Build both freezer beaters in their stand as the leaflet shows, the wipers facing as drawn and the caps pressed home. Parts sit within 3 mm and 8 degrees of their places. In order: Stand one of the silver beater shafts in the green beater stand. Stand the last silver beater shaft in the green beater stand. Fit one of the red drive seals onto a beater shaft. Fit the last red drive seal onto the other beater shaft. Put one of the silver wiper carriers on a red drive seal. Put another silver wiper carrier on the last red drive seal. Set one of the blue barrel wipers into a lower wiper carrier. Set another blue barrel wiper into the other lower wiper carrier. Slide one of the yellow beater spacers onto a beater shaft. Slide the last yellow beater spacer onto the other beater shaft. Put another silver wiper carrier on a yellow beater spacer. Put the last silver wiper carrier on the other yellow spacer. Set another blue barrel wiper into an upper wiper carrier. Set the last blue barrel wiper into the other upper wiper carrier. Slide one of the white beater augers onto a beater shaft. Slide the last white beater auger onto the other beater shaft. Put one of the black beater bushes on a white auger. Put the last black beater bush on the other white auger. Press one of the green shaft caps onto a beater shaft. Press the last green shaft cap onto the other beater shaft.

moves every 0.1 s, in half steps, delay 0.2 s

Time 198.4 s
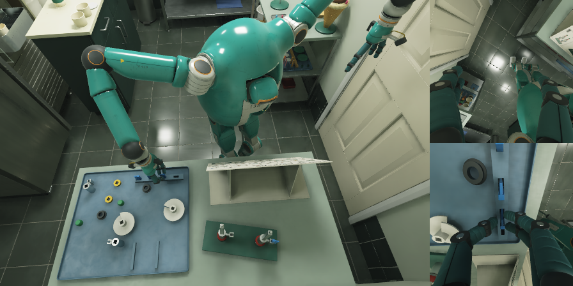C557 R432719345518598501492500600008t500487645i512511647m488513646e402612396 L631643428500600500417500444126t500575645i512426647m488426647e626587503

Rt500504500i500495500m500496500
Rt500499500i500498500m500501500
Rt500504498i500497498m500497499
Rt500508496i500494496m500494497
Rt500512495i500492496m500491496
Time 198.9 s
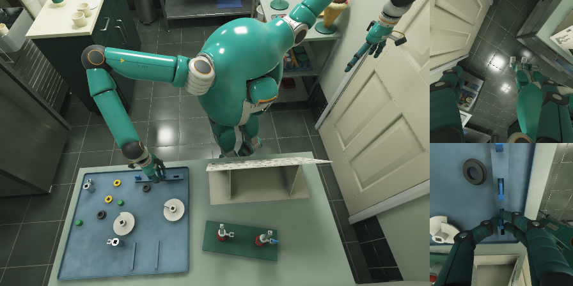C557 R432719345518598501492500600003t500489645i512507647m488511647e402612396 L631643428500600500417500444126t500575645i512426647m488426647e626587503

hold
Ri500492497
hold
R500498500i500491496
R501486498t500510495m500491496
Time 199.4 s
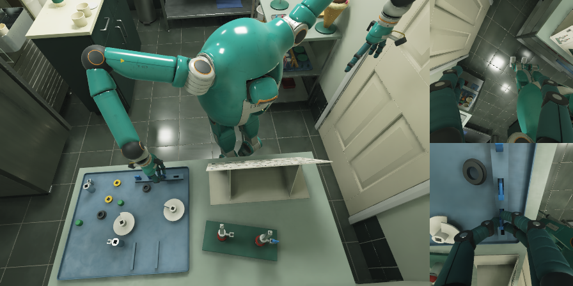C557 R432720345518598501492500600000t500491645i512506646m488509646e402612396 L631643428500600500417500444126t500575645i512426647m488426647e626587503

R502470499
R502452501
R503438497500502500500
R512440489501514502500
R521450479501526502500
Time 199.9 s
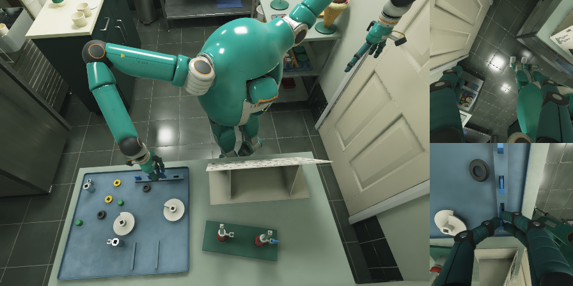C557 R433709344517598501492501600000t500491644i512506646m488509646e402610402 L631643428500600500417500444126t500575645i512426647m488426647e626587503

R527454475501532504500
R527452475503534505500
R526452477501534504500
R524454478501532504500
R524454476501532504500
